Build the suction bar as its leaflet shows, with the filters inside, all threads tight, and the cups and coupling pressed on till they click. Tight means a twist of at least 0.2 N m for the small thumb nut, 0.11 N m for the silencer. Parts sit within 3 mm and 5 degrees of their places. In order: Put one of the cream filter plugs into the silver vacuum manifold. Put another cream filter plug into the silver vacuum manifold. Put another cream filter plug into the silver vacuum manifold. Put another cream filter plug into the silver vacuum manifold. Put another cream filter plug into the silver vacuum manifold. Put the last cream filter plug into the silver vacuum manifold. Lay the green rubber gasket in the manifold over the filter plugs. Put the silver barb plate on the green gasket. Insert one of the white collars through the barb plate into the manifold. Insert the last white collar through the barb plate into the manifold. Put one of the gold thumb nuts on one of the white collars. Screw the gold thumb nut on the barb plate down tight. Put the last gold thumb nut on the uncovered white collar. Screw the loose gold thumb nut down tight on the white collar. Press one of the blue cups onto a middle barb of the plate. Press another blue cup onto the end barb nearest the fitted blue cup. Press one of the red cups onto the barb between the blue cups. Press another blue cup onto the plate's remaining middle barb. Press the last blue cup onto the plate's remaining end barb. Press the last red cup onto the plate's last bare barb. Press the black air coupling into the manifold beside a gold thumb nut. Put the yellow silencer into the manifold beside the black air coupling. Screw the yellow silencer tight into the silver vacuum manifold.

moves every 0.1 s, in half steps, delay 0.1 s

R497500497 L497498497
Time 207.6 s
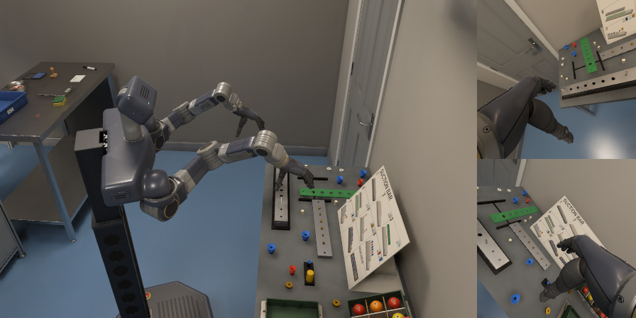C534 R544716521500600500596500527096t515488623i521606624m504606625r487607622l472604602e470703552 L508722626500600500404500473096t515512623i521394624m504394625r487393622l472396602e430712659

R505500485 L490500506500496500500
R519500467 L477500520500490500500
R532500445 L462502539500484500500
R544502426 L447506555500478500500
R552504414502502499500e563482445 L439510564500474500500e437516516
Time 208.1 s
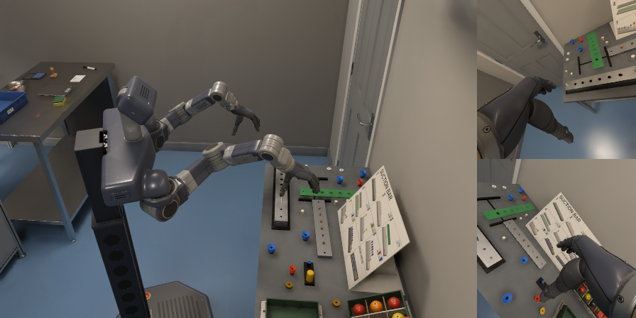C534 R551716511499600500596501527096t515488623i521606624m504606625r487607622l472604602e479701546 L501723635500600500408500462096t515512623i521394624m504394625r487393622l472396602e422715661

R555506409e562482437 L435512568500472500500e425508515
R557508407e561486430 L433514569500472500500e416496513
R555514409e557492426 L435518568501472502500e417500509
R554516410e550496424 L435522568501472502500e426516501
R555520409499502498500e546498419 L438526568500472500500e434526494
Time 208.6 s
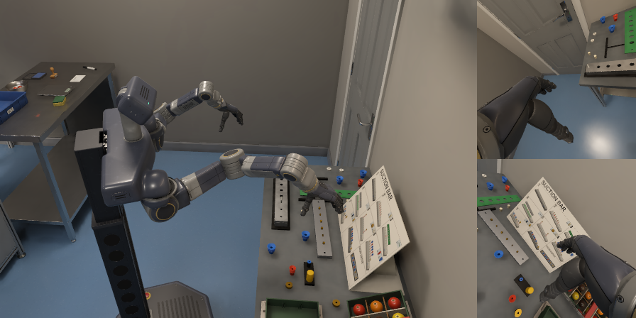C534 R567720486499600500596501526096t515488623i521606624m504606625r487607622l472604602e495698526 L483728654500600500421500438096t515512623i521394624m504394625r487393622l472396602e400718664

R555524411e541500416 L441530566500474500500e440528489
R554526413e537504412 L442534561501476502500e446530487
R552530414500502497500e530506407 L453534549501480502500e456528486
R551534415e523506405 L467532532500486500500e470526487
R543534430 L480522517500492500500e482516492
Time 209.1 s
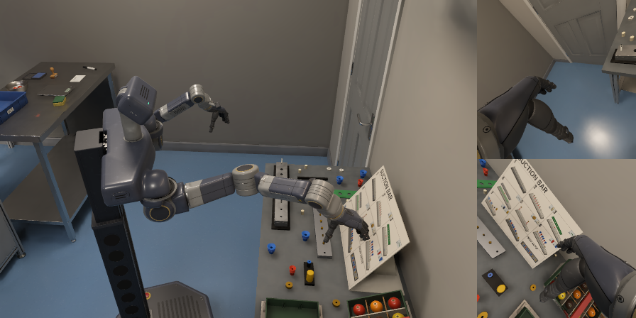C534 R582727462499600500597501525096t515488623i521606624m504606625r487607622l472604602e504698501 L470737670500600499436500424096t515512623i521394624m504394625r487393622l472396602e385726660

R530536452
R516526476 L497500500
R503510492
hold
hold
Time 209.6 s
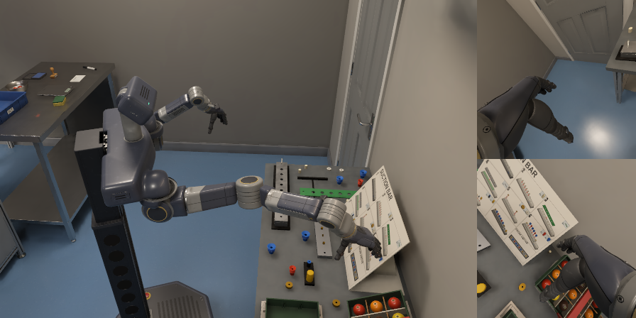C534 R587733456500600500597500525096t515488623i521606624m504606625r487607622l472604602e505700493 L469738670500600500437500423096t515512623i521394624m504394625r487393622l472396602e384727659

hold
R499500498 L499498498
hold
hold
L496496498
hold
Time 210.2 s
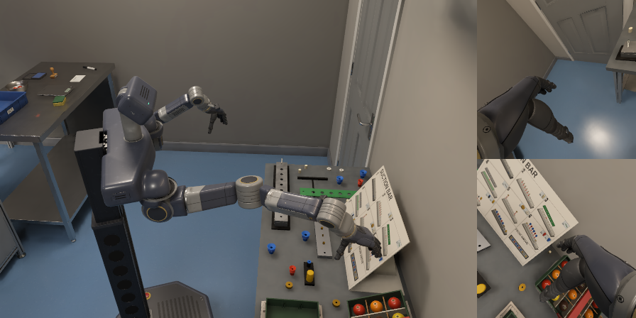C534 R587733456500600500597500525096t515488623i521606624m504606625r487607622l472604602e505700493 L469738670500600500436500423096t515512623i521394624m504394625r487393622l472396602e384726659

L499498498
hold
hold
Rr500498500
Ri501500500m501500500r500475500l501490505
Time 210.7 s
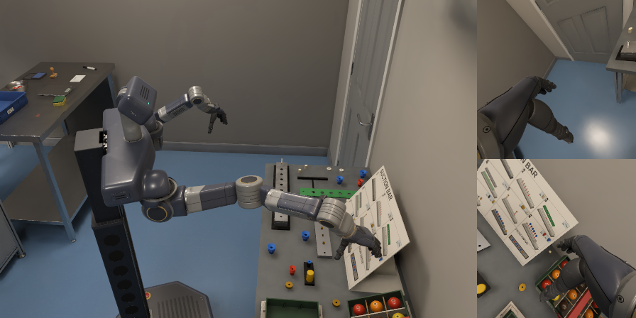C534 R587733456500600500597500525096t515488623i521606624m504606625r487606622l472604602e505700493 L469738670500600500436500423096t515512623i521394624m504394625r487393622l472396602e384726660

Ri502500500m502500500r501445484l504460505
Ri502500500r502441459l507438483
Rr502463446l506449456
Rr501488463l503476456
Rr501499485l500498474
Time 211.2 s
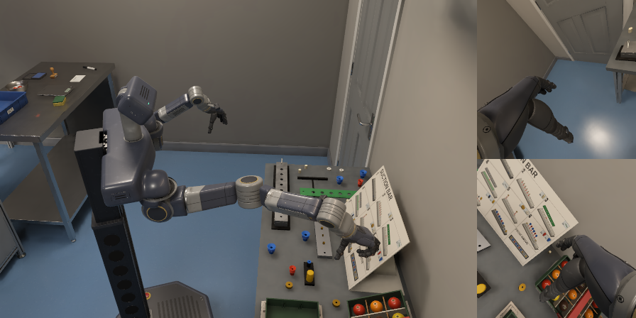C534 R587733456500600500597500525096t515488623i523606624m506606625r490540570l479538569e505700493 L469738670500600500436500423096t515512623i521394624m504394625r487393622l472396602e384726660

Rr501500496l500500494
Rl501500498
Rr500500499l501500498
R496500501l500500498 B501499500
R493500504l500500499 B501497500
R494500505l500501499 B501496500
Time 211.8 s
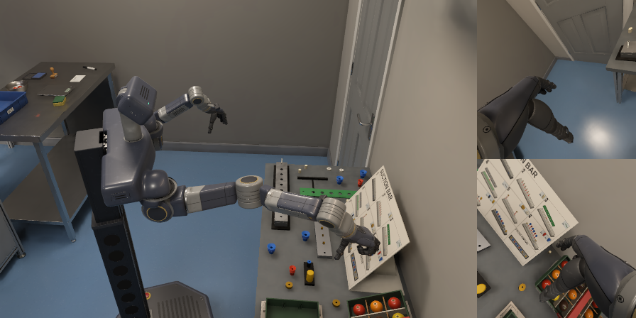C534 R587733456500600500597500525096t515488623i523606624m506606625r490540566l479538560e505700493 L469738670500600500436500423096t515512623i521394624m504394625r487393622l472396602e385726659

R493500504 B502495500
R490498506 B503495500
R489500509 B503494501
R488500511 B503493501
R486498512 B503492501
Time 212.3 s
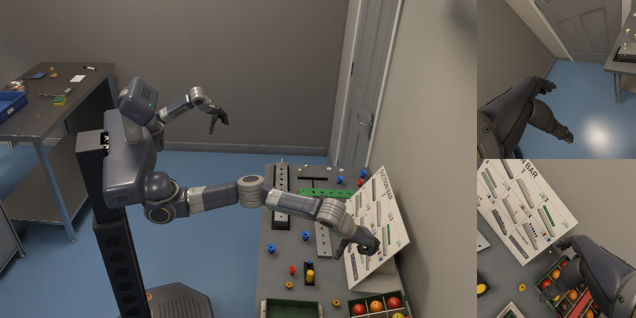C534 R587733456500600500597500525096t515488623i523606624m506606625r490540566l479539559e507701495 L471738668500600500437500423096t515512623i521394624m504394625r487393622l472396602e387726656

R485498510 B503491500
R485500513 B504490500
R483500515501502502500 B504490500
R485500516 B505489501
R482498516500500500500 B505488501
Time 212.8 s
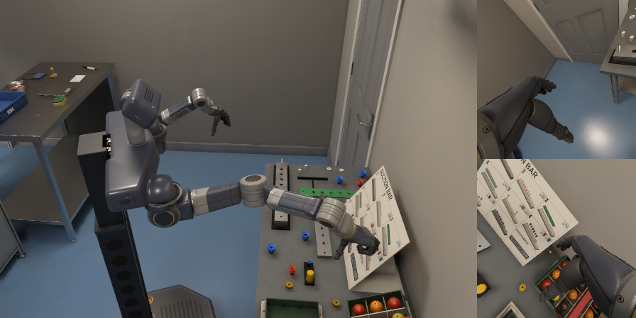C534 R587733456500600500597500524096t515488623i523606624m506606625r490540566l479539559e510702497 L474738663500600500437500423096t515512623i521394624m504394625r487393622l472396602e390726652

R480498517 B505487501
R479500518 B505487501
R479500518e491498529 B506487501
R479500521 B506486500
R479500521 B506486500
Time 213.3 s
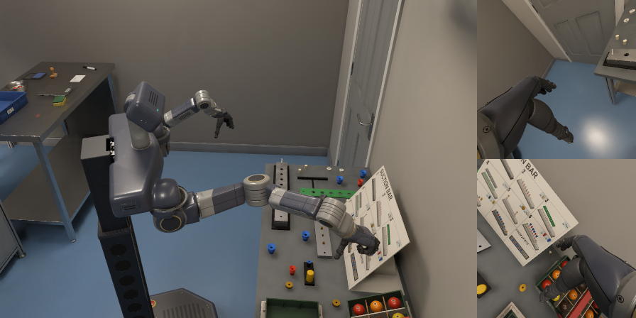C534 R587733456500600500597499525096t515488623i523606624m506606625r490540566l479539559e512702499 L478738658500600500437500422096t515512623i521394624m504394625r487393622l472396602e394726645

R477500520 B506485501
R476498521 B506485501
R477500523 B506485501
R477500523 B506485501
R477498523500502500500 B506484501
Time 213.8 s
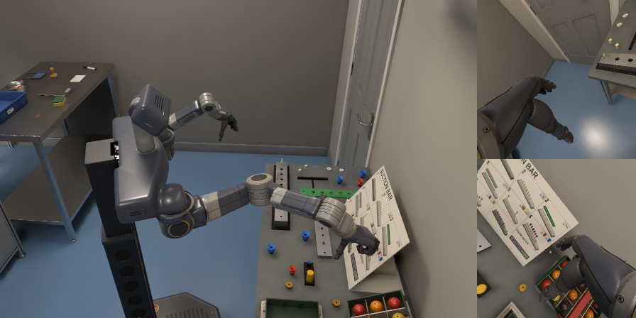C534 R587733456500600500597500525096t515488623i523606624m506606625r490540566l479539559e515704501 L483738651500600500437500422096t515512623i521394624m504394625r487393622l472396602e400726638

R477498523 B507484501
R477500523 B507484501
R477500523e484502527 B506484501
R476500521e484498524 B506485501
R475500520 B506485501
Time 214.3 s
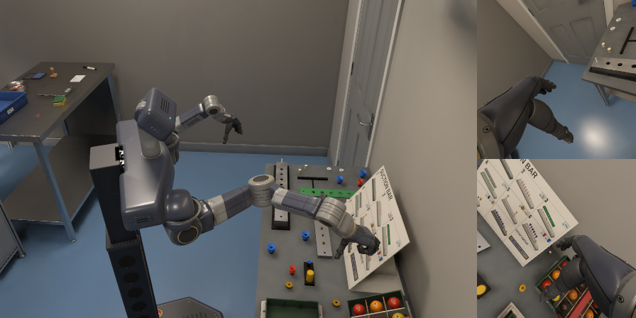C534 R587733456500600500597500525096t515488623i523606624m506606625r490540566l479539559e516705502 L489738644500600500437500422096t515512623i521394624m504394625r487393622l472396602e405726631

R477500523 B506485501
R480498523 L499498498 B506485501
R479500518 B506486500
R479500518 B506486500
R479498518 B506486501
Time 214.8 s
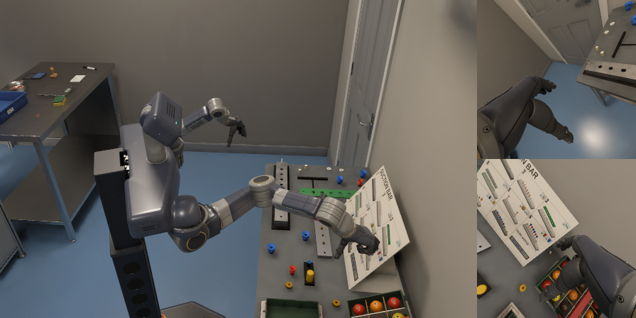C534 R587733456500600500597500525096t515488623i523606624m506606625r490540566l479539559e517707501 L494738637500600500438500422096t515512623i521394624m504394625r487393622l472396602e410726624

R480498517 B505487501
R482500516 B505488501
R482500516e485496519 B505488501
R482500516e485498516 Le506502500 B505489501
R485498513 B504490500
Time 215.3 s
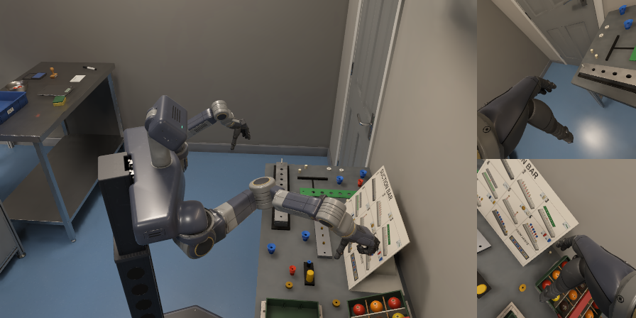C534 R587733457500600500597500525096t515488623i523606624m506606625r490540566l479539559e517708501 L498738632500600499438500422096t515512623i521394624m504394625r487393622l472396602e415727618

R486498512 B504491500
R486500512 B504491501
R488500511 B503492501
R489500509 B503493500
R490498506500502500500 B502494500
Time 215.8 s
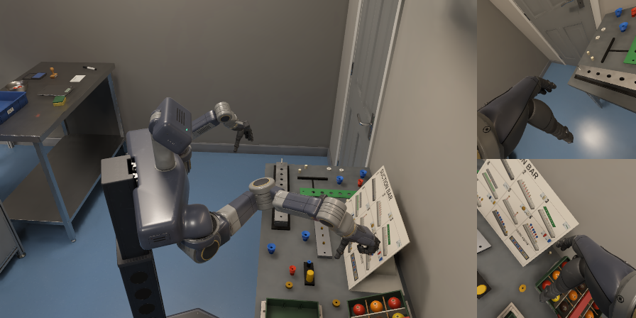C534 R587733457500600500597500525096t515488623i523606624m506606625r490540566l479539559e517709500 L501738628500600500438500421096t515512623i521394624m504394625r487393622l472396602e418727614

R491498505 B502494500
R491500505 B502495500
R493500501
R497500500 B501498500
R496498501
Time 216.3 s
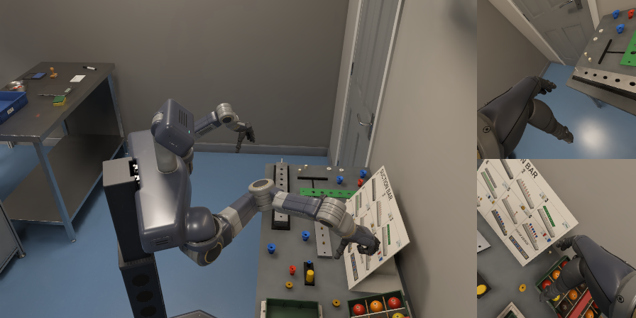C534 R587733456500600500597500525096t515488623i523606624m506606625r490540566l479539559e517709500 L503738625500600500438500421096t515512623i521394624m504394625r487393622l472396602e419727613

hold
hold
R507506496t500505501i500492501m500495500
R516514494503498500500t500512501i500485501m500488500
R519516491503496500500t500512501i501486501m500488500
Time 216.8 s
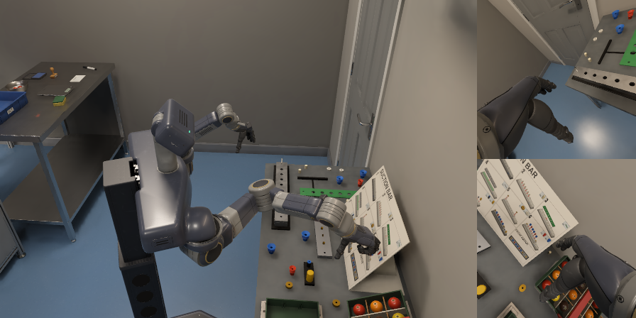C534 R588734456500600500597500525096t515491624i523600625m506603625r490540566l479539559e518710499 L503738625500600499438500421096t515512623i521394624m504394625r487393622l472396602e419727613

R520516493t500513500i501489500m500488500
R519516491500496500500t500512500i500489500m500488500
R519516494t500513500i500489500m500488500
R519516494502498499500t500513500i500489500m500488500
R519516491502498499500t500511500i500488500m500488500
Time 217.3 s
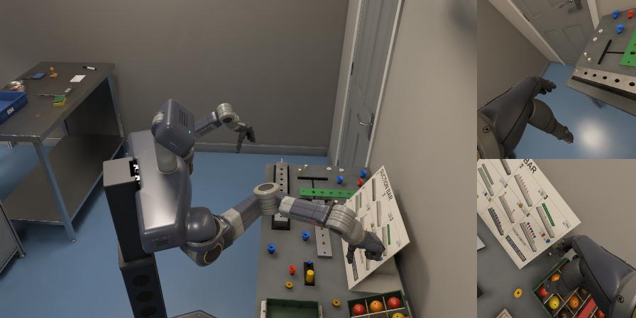C534 R594738455500600501596500528055t515511624i524580626m506583625r490540566l479539559e521711496 L503738625500600500438500421096t515512623i521394624m504394625r487393622l472396602e419727613

R519514491501496502500t500510500i500489500m501488500
R519514491501496502500t500509500i500494500m501493500
R519516494t500502500i500497500m500495500
R519516494502498499500t500503500m500497500
R519514494502496499500t500503499i500497499m500497499
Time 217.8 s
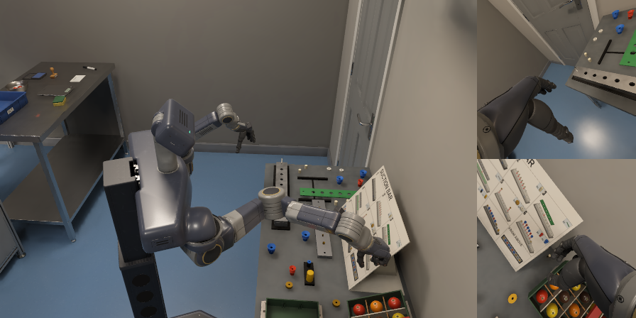C534 R600743454499600502595500531031t515523624i524568626m506569625r490540566l479539559e525713492 L503738625500600500438500421096t515512623i521394624m504394625r487393622l472396602e419727613

R517516493t501516496i499491497m500493497r500500498l500500498
R519516491502498499500t500504499i500498499m500498499r500500499l500499500e511496488
R520514493502496499500t501511498i499495499m499495499r500500498l500500499e511494488
R519514494t499493502i500505502m500503502r500500501l500500501e512504484
R517516493501498502500
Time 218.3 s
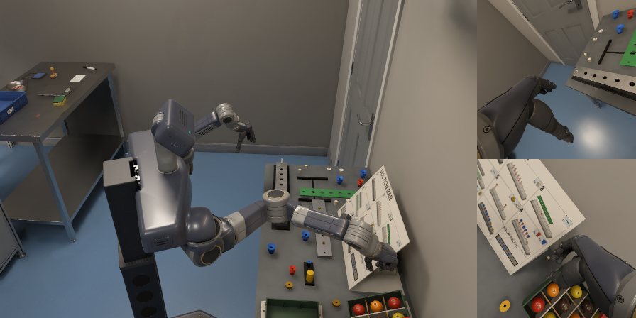C534 R606747452499600503594500534013t516535622i523562624m506563624r490540565l478539558e528713488 L503738625500600499438500421096t515512623i521394624m504394625r487393622l472396602e419727613

R517518493501498502500i501505501
R517518493502498499500
R519516494502498499500
R517516495502496499500
R516518494
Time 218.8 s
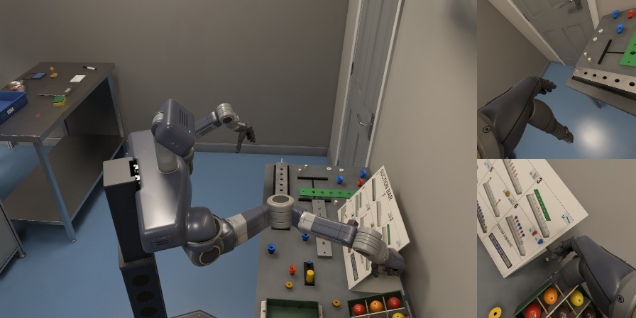C534 R611752451499600504593500536026t515527624i524567625m506567625r490540566l478539559e531715484 L503738625500600499438500421096t515512623i521394624m504394625r487393622l472396602e419727612

R516518494501498502500
R517518495501496502500
R517518495
R516518497501496502500
R516516497501496502500
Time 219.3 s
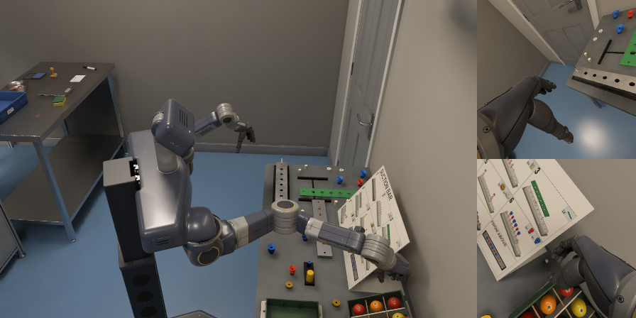C534 R616757451497600505592501539026t515527624i524567625m506567625r490540566l478539559e534716478 L503738625500600500438500421096t515512623i521394624m504394625r487393622l472396602e419727612

R517518498500496500500
R517520501500496500500
R515520502497494500500
R514518501497494500500
R512520505496494498500
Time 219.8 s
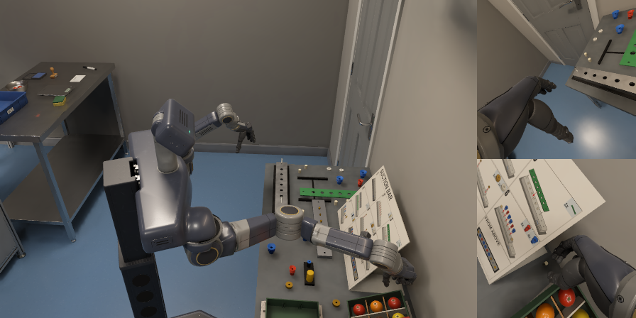C534 R621763451496600503590502544026t515527624i524567625m506567625r490540566l478539559e536718474 L503738625500600500438500421096t515512623i521394624m504394625r487393622l472396602e419727612

R511520504495494497500
R511522504493492495500
R510522502492492494500e500508497
R507522502492492494500e498506501
R507522502493492492500
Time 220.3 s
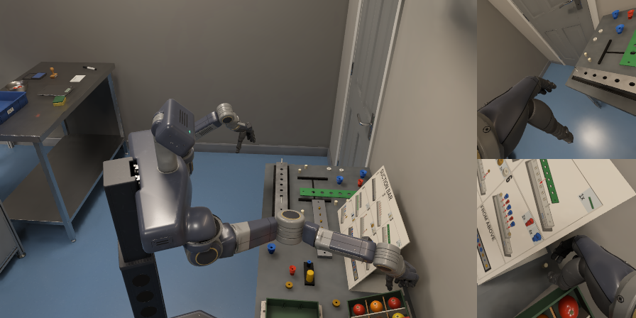C534 R625769452499600497587502549026t515527624i524567625m506567625r490540566l478539559e536720473 L503738625500600500438500421096t515512623i521394624m504394625r487393622l472396602e419727612

R507524502493494492500
R506524500492494491500
R506524500491494492500
R506524500491494492500
R504524499489494494500
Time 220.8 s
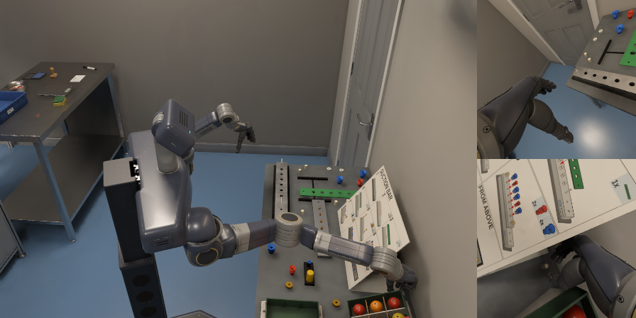C534 R627776453507599489584500555026t515527624i524567625m506567625r490540566l478539559e534725473 L503738625500600500438500421096t515512623i521394624m504394625r487393622l472396602e419727613

R504520499489496494500
R502512499493498495500
R499504498
hold
hold
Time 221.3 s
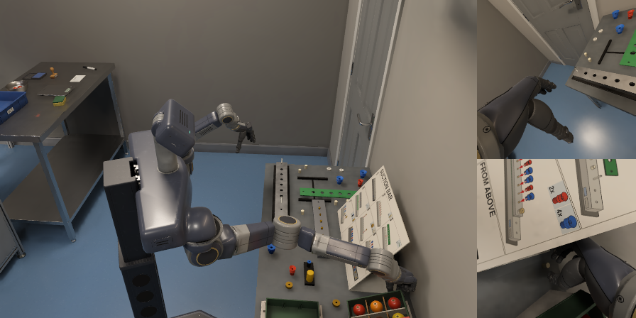C534 R629780453511598483582501557026t515527624i524567625m506567625r490540566l478539559e533728474 L503738625500600500438500421096t515512623i521394624m504394625r487393622l472396602e419727613

hold
hold
R497498497
hold
R497498497
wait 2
R500508500496502498500
R504516502492502497500
R503520503490502495500
R504520502489502494500
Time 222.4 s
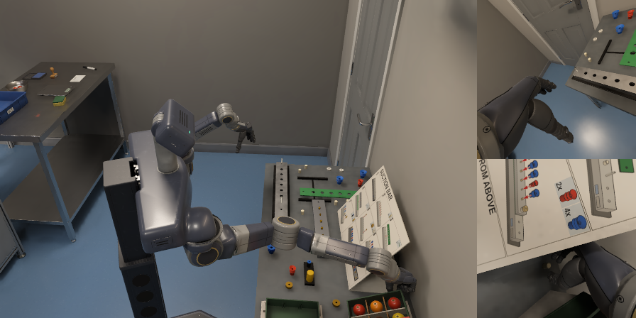C534 R629782453512597478583502556026t515527624i524567625m506567625r490540566l478539559e532730475 L503738625500600500438500421096t515512623i521394624m504394625r487393622l472396602e419727613

R503518500
R500518500496502498500
R497516497
R499514498
R499508498
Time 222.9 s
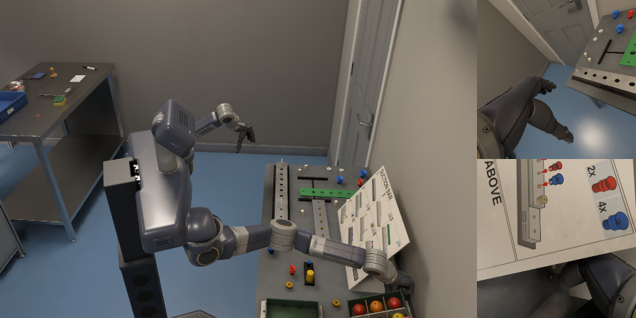C534 R630787453514596474584502555026t515527624i524567625m506567625r490540566l478539559e531733476 L503738625500600500438500421096t515512623i521394624m504394625r487393622l472396602e419727613

hold
hold
Rt500504500i500496500m500496500
R497500497t500505500i500495500m500495500
Ri500495500m500495500
Rt500504500i500495500m500495500
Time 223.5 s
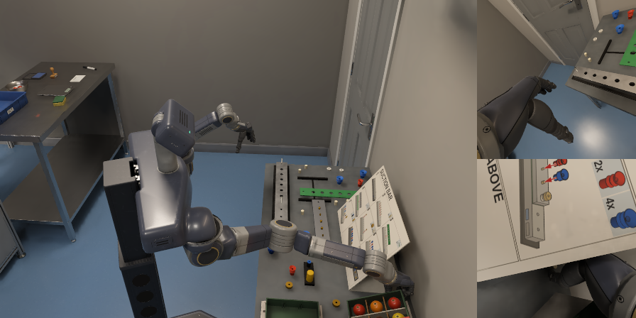C534 R630788453514596474584502555017t515531624i524563625m506562625r490540566l478539559e531733475 L503738625500600500438500421096t515512623i521394624m504394625r487393622l472396602e419727613

Rt500504500i500495500m500495500
Ri500495500m500495500
Rt500504500i500495500m500495500
Rt500499500i500494500m500494500
Rt500502499i499499499m500499499
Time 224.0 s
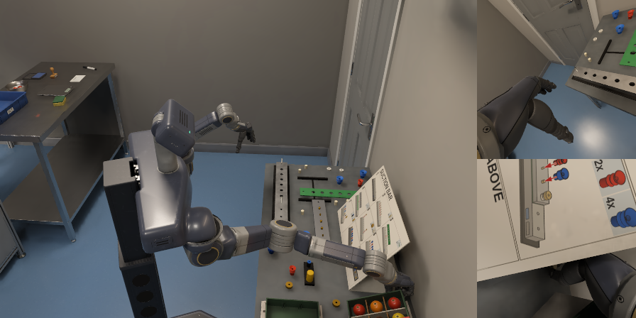C534 R630788453514596474584502555008t515533625i524556626m507556626r490540566l478539559e531733475 L503738625500600500438500421096t515512623i521394624m504394625r487393622l472396602e419727613

Rt501507498i499498499m500498498r500500499l501500499
Rt501513496i499498498m500497497r500500497l501500497
Rt501513496i499495498
R499496498m499495498r500500497
R497486497503500500500t501510497m499494498r500500497l501500498
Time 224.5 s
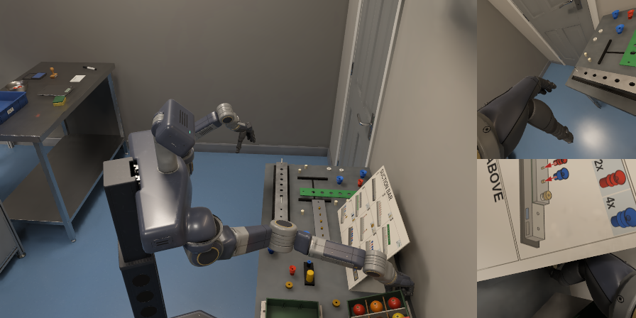C534 R630788453514596474584502555007t515535624i524557625m507557625r490540563l479539556e531733475 L503738625500600500438500421096t515512623i521394624m504394625r487393622l472396602e419727613

R497474497504500502500l501501498e507482499
R493466495508500503500i499494498r500500497l500500498e511474498
R491460492514502507500r500500497l500500498
R489460491516504510500
R488458492516504510500t500510497r500501498l500501498
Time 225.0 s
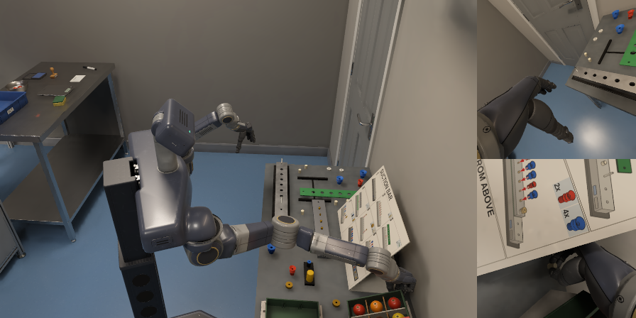C534 R628779453509598483584501554006t515535624i524556625m506556625r491540559l479540553e533727475 L503738625500600500438500421096t515512623i521394624m504394625r487393622l472396602e419727612

R485456492515508511500
R482454495515512514500
R479456494513516512500r499501499l500501499
R473462494512518511500
R469470495512520508500e493484519
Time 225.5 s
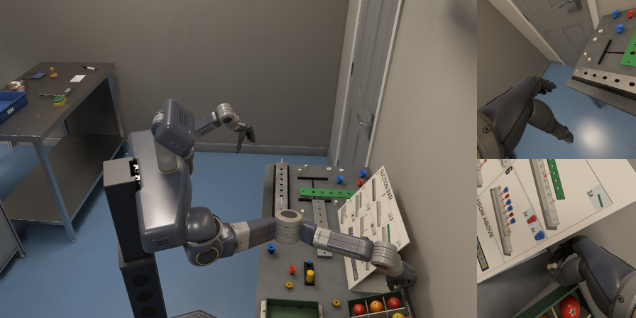C534 R623767452498600496590504543006t515535624i524556625m506556625r490541557l478541551e535721475 L503738625500600500438500421096t515512623i521394624m504394625r487393622l472396602e419727612

R465476493511522504500r500501499l500501499e488486529
R459482496510522499500
R455488497509522498500
R450496501503520497500
R446500505499520496500
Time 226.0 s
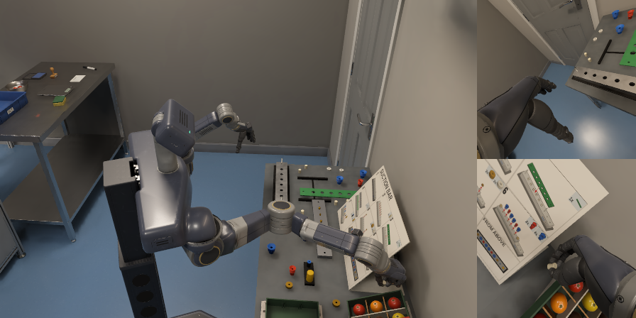C534 R612763452499600505597500524006t515535624i524556625m506556625r490542556l478542551e528721486 L503738625500600500438500421096t515512623i521394624m504394625r487393622l472396602e419727613

R442500503495518497500
R439500500490514498500e452518545
R434500497489510499500e450512544
R428498491487506501500
R423494479487504501500
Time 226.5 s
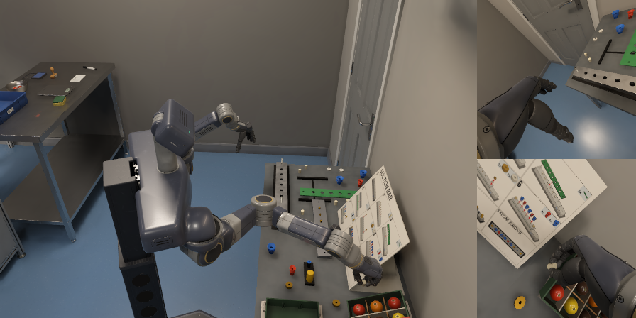C534 R594763452502600496599499512006t515535624i524556625m506556625r490542556l478542551e514726499 L503738625500600499438500421096t515512623i521394624m504394625r487393622l472396602e419727613

R418492471487504501500
R412492463487506501500e459518520
R408492456487506501500e462516517
R413494443489514502500e473518508
R421498428490524504500e486518502
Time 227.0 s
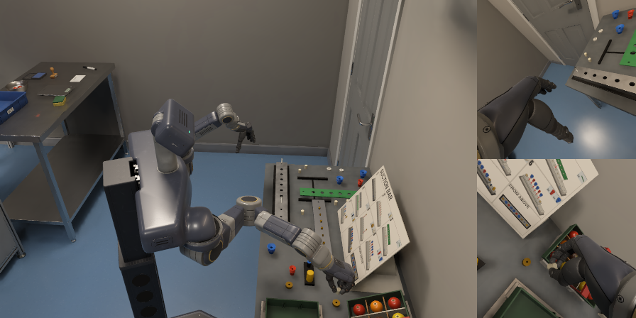C534 R570761441501599484600499504006t515535624i524556625m506556625r490542556l478542551e503732504 L503738625500600499438500421096t515512623i521394624m504394625r487393622l472396602e419727613

R427498420488532505500e496514495
R432498416488534505500e503516492
R433498418490534504500t499510497i498495498r500501499e509512489
R436498421491532505500e516510488
R446500436491526505500e515508487
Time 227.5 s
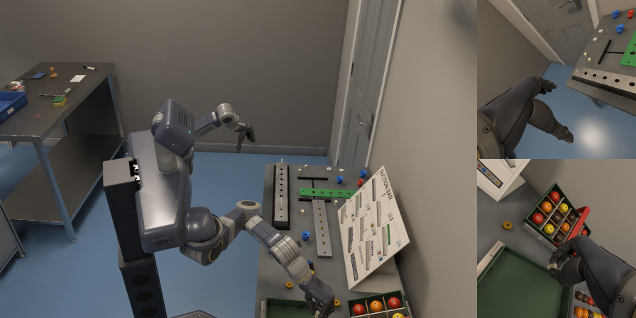C534 R551760419492597476596502473006t515535624i523556625m506556625r490543556l478542551e504735502 L503738625500600499438500421096t515512623i521394624m504394625r487393622l472396602e419727613

R462500454494518505500
R480500475497510503500
R494498490
hold
R499500498
hold
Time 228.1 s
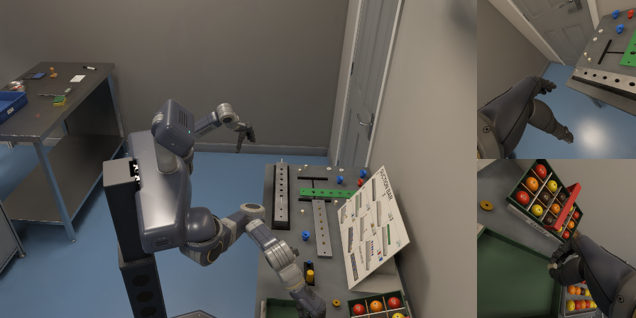C534 R546760413488596474593502465006t514535624i523556625m506556625r490543555l478542550e506736500 L503738625500600499438500421096t515512623i521394624m504394625r487393622l472396602e419727613

hold
hold
R500502497
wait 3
B501502502
B503507506
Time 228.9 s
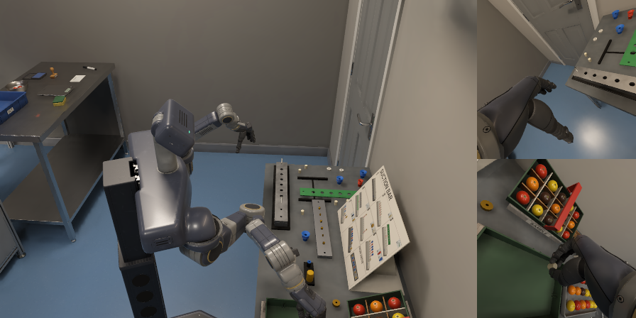C534 R546761413488596474594502465006t514535624i523556625m506556625r490543555l478542550e506736501 L503738625500600500438500421096t515512623i521394624m504394625r487393622l472396602e419727613

B507514512
B511522519
B514530526
Rt499510497i500496499m500494497 B517537531
B519543536
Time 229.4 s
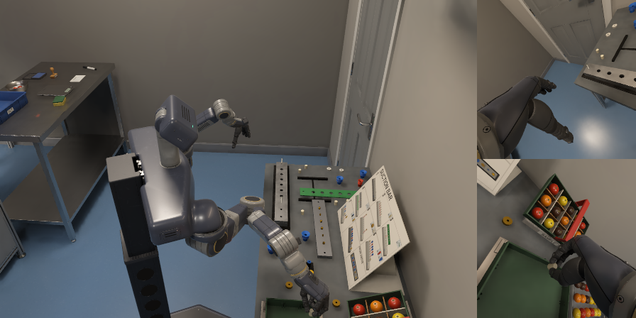C534 R553761433489596473596503471006t514535624i523556625m506556625r490543555l478542550e507736521 L495738642500600500444500417096t515512623i521394624m504394625r487393622l472396602e411727626

B521549541
B523553546
B525557549
B527560551
B527563552
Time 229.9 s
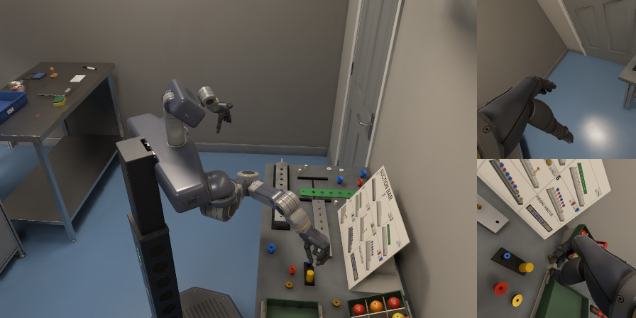C534 R563761485494596472599503488006t514535624i524556625m506556625r490543555l478542550e502736566 L470738682500600500459500409096t515512623i521394624m504394625r487393622l472396602e389727652

B527564554
B527563554
B527562553
B526561551
B525558549
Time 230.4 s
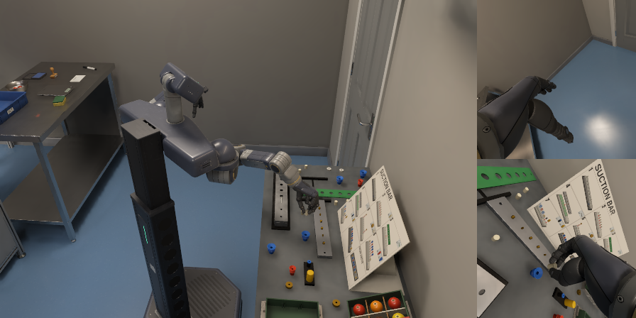C534 R562761550500596471600502508006t514535624i524556625m506556625r490543555l478542550e486736616 L431738723500600500478500402096t515512623i521394624m504394625r487393622l472396602e358727677

B524554546
B522549542
B520544537
B517537532
B514531527
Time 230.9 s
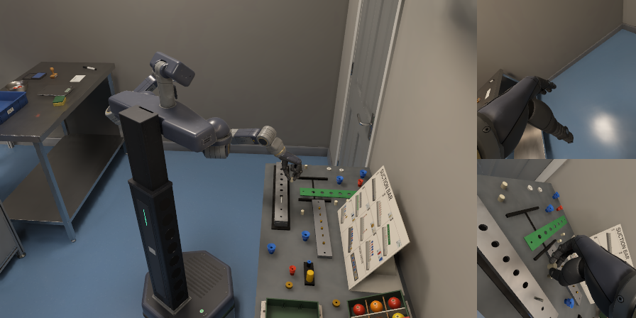C534 R552761600505596471597502524006t514535624i524556625m506556625r490543555l478542550e468736651 L395738750501600500494500400096t515512623i521394624m504394625r487393622l472396602e332727692

B511524521
B508516514
B504508507
Rt500510497
hold
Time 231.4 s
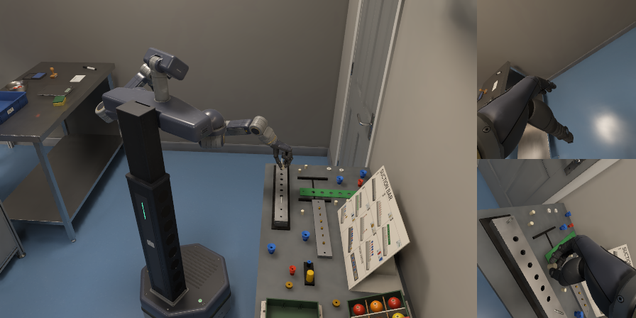C534 R547761617507596471595502530006t514535624i524556625m506556625r490543555l478542550e462736661 L381738757501600500500500400096t515512623i521394624m504394625r487393622l472396602e324727695

hold
hold
hold
hold
hold
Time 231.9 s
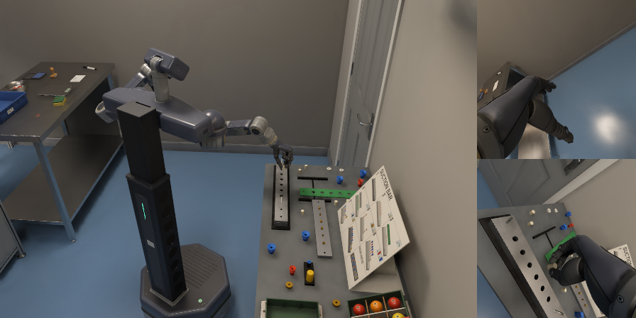C534 R547761617507596472595502530006t514535624i524556625m506556625r490543555l478542550e461736661 L382738757500600500500500400096t515512623i521394624m504394625r487393622l472396602e324727695

hold
R497506476502506499500
R494512454503512497500
R492518430505518496500
R490528413505524496500
